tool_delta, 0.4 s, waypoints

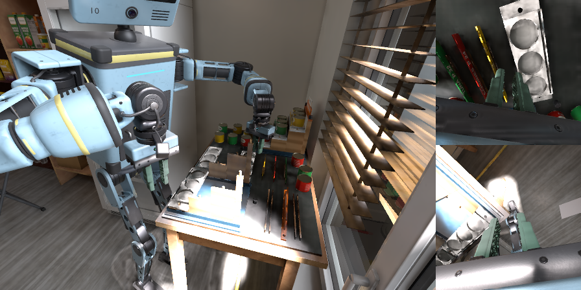R -146 331 429, -1 100 1, -72 0 -69, 28. L 180 443 808, 0 100 -1, -70 0 72, 14. Base. Camera 551, 1 46 89, 100 -2 0

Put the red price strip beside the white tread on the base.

R500500500 L422449518500499442500 B500500500
